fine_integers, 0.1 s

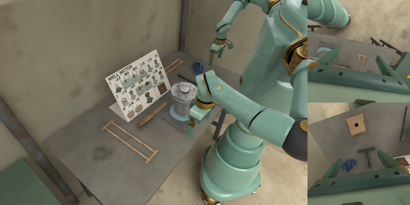R 261 -307 230, 0 0 -100, 47 88 0, 106. L 327 347 332, 0 0 -100, 45 89 0, 110. Base. Camera 374 871 952, 18 -69 -70, -97 -24 -1
26148,-30734,23008,7558,30447,-4,10611,32699,34736,33200,7219,30542,23,11000,0,0,0

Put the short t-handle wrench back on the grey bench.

23679,-30323,25366,7537,30548,-74,10962,31448,36561,33169,7205,30577,51,10976,-1,0,0
